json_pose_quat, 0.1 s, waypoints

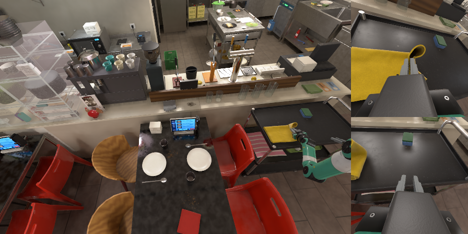R 274 -248 947, 77 -13 -62, -17 -99 0, 20. L 401 2 936, 79 -31 -53, -10 -92 38, 4. Base. Camera -207 956 2026, 62 1 -78, -8 -99 -7
{"right": {"position": [0.274, -0.248, 0.947], "rotation": [0.036, 0.896, -0.076, 0.435], "gripper": 0.020}, "left": {"position": [0.401, 0.002, 0.936], "rotation": [0.198, 0.875, 0.043, 0.440], "gripper": 0.004}, "base": [0.000, 0.000, 0.000]}

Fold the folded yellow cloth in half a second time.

{"right": {"rotation": [0.031, 0.896, -0.074, 0.437]}, "left": {"position": [0.404, 0.066, 0.932], "rotation": [0.271, 0.856, 0.113, 0.425], "gripper": 0.003}}
